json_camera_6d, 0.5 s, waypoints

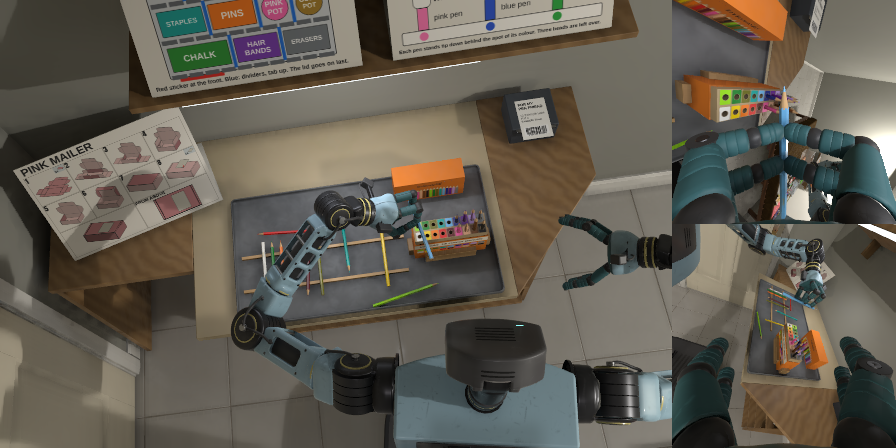R 471 57 1459, -82 2 57, -10 -99 -11, 112, tips 19 -66 131, 19 66 131, -19 66 131, -19 -66 131. L 186 -20 1625, 87 3 50, 43 -56 -71, 0, tips 19 7 108, 19 -7 108, -19 -7 108, -19 7 108. Base. Camera 1729, -10 -38 -92
{"right": {"position": [0.471, 0.057, 1.459], "rotation": [-0.562, 0.143, -0.815, -0.096, -0.990, -0.108], "gripper": 0.112, "thumb": [0.019, -0.066, 0.131], "index": [0.019, 0.066, 0.131], "middle": [-0.019, 0.066, 0.131], "ring": [-0.019, -0.066, 0.131]}, "left": {"position": [0.186, -0.020, 1.625], "rotation": [-0.252, -0.829, 0.499, 0.428, -0.558, -0.711], "gripper": 0.000, "thumb": [0.019, 0.007, 0.108], "index": [0.019, -0.007, 0.108], "middle": [-0.019, -0.007, 0.108], "ring": [-0.019, 0.007, 0.108]}, "base": [0.000, 0.000, 0.000]}

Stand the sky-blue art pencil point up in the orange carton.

{"right": {"position": [0.471, 0.057, 1.459], "rotation": [-0.562, 0.143, -0.815, -0.096, -0.990, -0.107], "gripper": 0.112, "thumb": [0.019, -0.066, 0.131], "index": [0.019, 0.066, 0.131], "middle": [-0.019, 0.066, 0.131], "ring": [-0.019, -0.066, 0.131]}, "left": {"position": [0.222, -0.046, 1.603], "rotation": [-0.089, -0.976, -0.201, 0.314, 0.164, -0.935], "gripper": 0.000, "thumb": [0.019, 0.001, 0.104], "index": [0.019, 0.002, 0.101], "middle": [-0.019, 0.000, 0.103], "ring": [-0.019, -0.001, 0.103]}, "base": [0.000, 0.000, 0.000]}
